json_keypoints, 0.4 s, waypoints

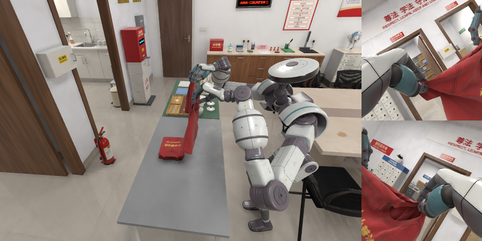R 648 -145 604, 65 27 -71, 66 26 71, 0, tips 21 54 151, 31 71 155, 5 69 154. L 649 127 602, 66 -27 -70, -65 27 -71, 0, tips 22 -46 154, 31 -64 156, 6 -59 154. Base. Camera 721 1040 1075, 1 -83 -55, -100 0 -2
{"right": {"points": [569.0, -176.8, 688.4, 641.0, -147.3, 596.5, 654.1, -142.1, 610.7], "thumb": [20.6, 53.6, 151.1], "index": [31.2, 71.1, 154.5], "middle": [5.5, 68.9, 153.8]}, "left": {"points": [569.8, 158.8, 686.7, 642.1, 129.2, 595.1, 655.2, 123.9, 609.3], "thumb": [22.4, -46.0, 154.5], "index": [30.7, -64.4, 155.5], "middle": [6.4, -59.4, 153.6]}, "base": [0.0, 0.0, 0.000]}

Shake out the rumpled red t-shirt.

{"right": {"points": [568.9, -176.8, 688.6, 640.9, -147.3, 596.7, 654.0, -142.0, 610.8], "thumb": [25.2, 80.6, 138.1], "index": [29.1, 49.3, 145.0], "middle": [6.5, 61.1, 149.5]}, "left": {"points": [569.7, 159.0, 686.9, 642.0, 129.4, 595.2, 655.1, 124.1, 609.5], "thumb": [25.4, -84.5, 136.8], "index": [27.9, -38.6, 143.8], "middle": [6.9, -50.8, 148.8]}, "base": [2.4, 14.6, -0.006]}
